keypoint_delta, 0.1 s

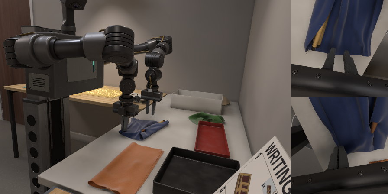R -84 349 868, -5 100 2, 92 5 -38, 2. L 42 316 1034, -3 100 1, -92 -3 38, 22. Base. Camera 1161, 1 22 98, 100 -5 0

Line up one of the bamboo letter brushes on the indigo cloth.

R500500500504501498496500502 L529499488499500500510499496 B500500500
